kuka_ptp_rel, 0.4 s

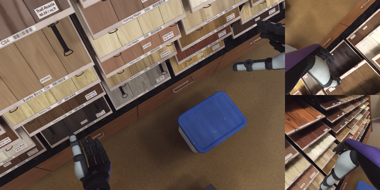R joints 44 56 -17 143 25 -100 128, 737 -446 1129, 78 37 -49, 42 -91 -3, 168, tips 26 -18 216, 37 182 218, 7 183 219, -22 184 213, -49 181 180. L joints 92 41 -119 115 12 -60 -77, 866 258 771, 99 -13 -1, 1 0 100, 97, tips 27 -20 218, 37 -143 219, 7 -144 219, -22 -144 213, -48 -148 191. Torso joints 359. Camera 533 125 1899, 30 -19 -93, -53 -85 0

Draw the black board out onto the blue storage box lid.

R: PTP_REL {A1 -0.80, A2 -3.16, A3 3.30, A4 0.84, A5 -1.62, A6 -1.76, A7 -3.18}
L: PTP_REL {A1 -1.25, A2 1.14, A3 3.20, A4 0.70, A5 0.09, A6 -1.03, A7 -2.58}
SET_torso({t1 -39.4})
